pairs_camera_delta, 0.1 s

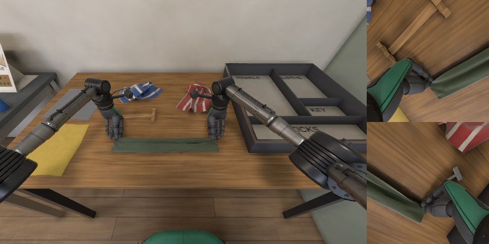R 124 63 630, 0 100 5, 0 -5 100, 0, tips 14 44 125, 23 49 125, 3 48 126, -13 49 122, -28 51 109. L -284 62 630, 0 100 6, 0 6 -100, 0, tips 15 -49 124, 22 -57 127, 4 -49 125, -13 -49 122, -28 -51 110. Base. Head 0 43. Camera 535, 0 -67 -74

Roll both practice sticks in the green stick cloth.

R: position x=+0 y=+0 z=+0 grip=+13 thumb thumb_x=+1 thumb_y=-13 thumb_z=-1 index index_x=-2 index_y=+13 index_z=+0 middle middle_x=+1 middle_y=+13 middle_z=+0 ring ring_x=-1 ring_y=+16 ring_z=+1 little little_x=+1 little_y=+11 little_z=+0 | L: position x=+0 y=+0 z=+0 grip=+15 thumb thumb_x=+0 thumb_y=+18 thumb_z=+0 index index_x=-1 index_y=-6 index_z=-2 middle middle_x=+0 middle_y=-15 middle_z=+0 ring ring_x=+0 ring_y=-16 ring_z=+1 little little_x=+0 little_y=-14 little_z=+0 | base forward=+0 left=+0 turn_left=+0.0
